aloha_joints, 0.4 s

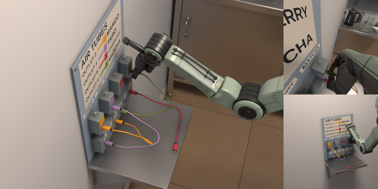R joints 3 36 80 -23 -97 92, 772 -100 172, 38 23 -89, -3 -96 -26, 0, tips 19 42 128, 25 67 131, 8 54 75, -14 52 67. Torso joints 730. Camera 420 879 1291, 20 -61 -77, -94 -33 1
[0.054, 0.636, 1.405, -0.394, -1.692, 1.604, 0.00, 0.019, 0.042, 0.128, 0.025, 0.067, 0.131, 0.008, 0.054, 0.075, -0.014, 0.052, 0.067, 0.730]

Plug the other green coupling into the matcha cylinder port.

[0.054, 0.667, 1.349, -0.393, -1.667, 1.614, 0.00, 0.025, 0.065, 0.115, 0.029, 0.045, 0.115, 0.008, 0.054, 0.075, -0.014, 0.052, 0.067, 0.731]
